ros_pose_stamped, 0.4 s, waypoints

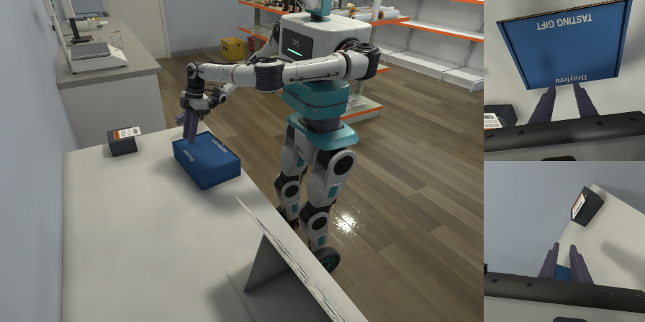R 556 -300 883, 91 39 -13, 0 -33 -94, 24. L 571 -45 930, 25 5 -97, -17 99 0, 40. Base. Camera 761 954 1522, -31 -75 -58, -92 39 -1
right_pose: {position: {x: 0.5557, y: -0.3005, z: 0.8827}, orientation: {x: -0.683, y: 0.314, z: -0.445, w: 0.486}}
right_gripper: {position: 0.0240}
left_pose: {position: {x: 0.5706, y: -0.0455, z: 0.9304}, orientation: {x: -0.083, y: 0.988, z: 0.013, w: 0.128}}
left_gripper: {position: 0.0397}
base: {forward: 0.0000, left: 0.0000, turn_left: 0.000}

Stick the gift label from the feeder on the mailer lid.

right_pose: {position: {x: 0.7077, y: -0.3299, z: 0.8543}, orientation: {x: -0.560, y: 0.474, z: -0.427, w: 0.528}}
left_pose: {position: {x: 0.5705, y: -0.0454, z: 0.9293}, orientation: {x: -0.083, y: 0.988, z: 0.013, w: 0.128}}
left_gripper: {position: 0.0403}
